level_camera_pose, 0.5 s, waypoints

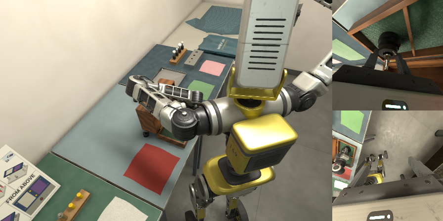R 465 442 859, 0 100 0, 97 0 24, 110. L 57 844 785, -21 86 46, -91 0 -42, 48. Base. Camera 910, -5 73 68, 100 6 0
R616610465500600500597500524110 L514711446479586546409500458048 B500500500

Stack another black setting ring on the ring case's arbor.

R616610465500600500597500525110 L514713446479586546409500458038
